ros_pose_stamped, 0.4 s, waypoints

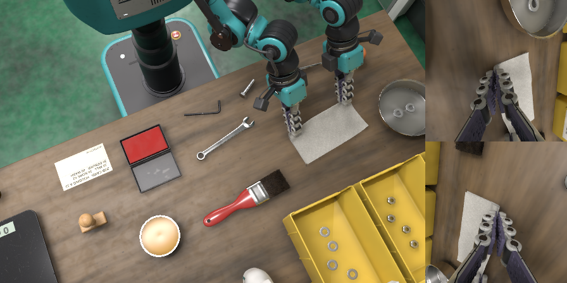R 598 202 28, 50 7 -86, -85 -12 -50, 2. L 578 355 27, 49 6 -87, 86 11 50, 2. Camera 794 -92 944, -26 10 -96, 41 91 -1
right_pose: {position: {x: 0.5983, y: 0.2025, z: 0.0276}, orientation: {x: -0.730, y: 0.632, z: -0.172, w: 0.196}}
right_gripper: {position: 0.0016}
left_pose: {position: {x: 0.5782, y: 0.3551, z: 0.0271}, orientation: {x: 0.639, y: 0.725, z: 0.193, w: 0.170}}
left_gripper: {position: 0.0017}

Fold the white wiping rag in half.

right_pose: {position: {x: 0.5981, y: 0.2024, z: 0.0277}, orientation: {x: -0.728, y: 0.636, z: -0.170, w: 0.193}}
right_gripper: {position: 0.0178}
left_pose: {position: {x: 0.5781, y: 0.3551, z: 0.0272}, orientation: {x: 0.637, y: 0.728, z: 0.194, w: 0.165}}
left_gripper: {position: 0.0179}
